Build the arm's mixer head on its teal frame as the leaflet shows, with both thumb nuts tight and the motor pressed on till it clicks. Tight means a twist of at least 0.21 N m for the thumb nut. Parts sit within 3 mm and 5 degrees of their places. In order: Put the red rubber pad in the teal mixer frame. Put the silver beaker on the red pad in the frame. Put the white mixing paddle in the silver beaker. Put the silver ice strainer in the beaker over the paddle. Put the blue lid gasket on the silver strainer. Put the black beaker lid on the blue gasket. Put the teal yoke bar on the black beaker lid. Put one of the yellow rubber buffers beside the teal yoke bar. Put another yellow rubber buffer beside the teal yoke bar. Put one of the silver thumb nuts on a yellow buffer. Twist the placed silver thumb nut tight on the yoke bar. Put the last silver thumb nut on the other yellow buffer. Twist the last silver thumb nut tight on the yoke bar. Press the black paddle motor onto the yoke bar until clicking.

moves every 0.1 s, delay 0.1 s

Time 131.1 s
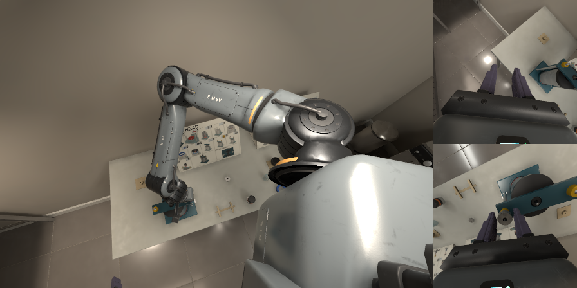C563 R463702278501600500401501487038e473586335 L411678205451581533556500583034e454588111

hold
hold
hold
R500500500500512500500
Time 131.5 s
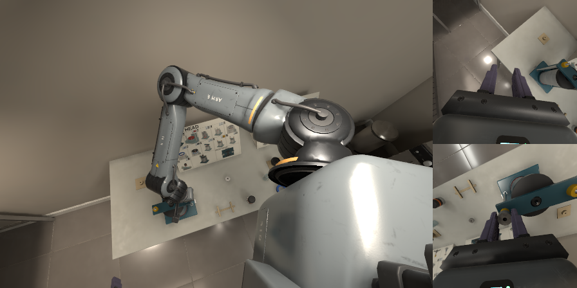C563 R463702278501600500401501487029e473586335 L411678205451581533556500583034e454588111

R500500500500532500500
R500500500500546500500
R500500500501551500500
R500500500501551500500
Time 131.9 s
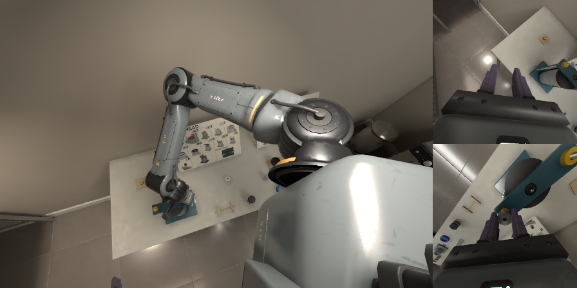C563 R463702278501600500408501538029e476589337 L411678205451581533556500583034e454588111

R501500500500551500500
R501500500500551500500
R501500500501551500500e507510503
R501500500501551500500
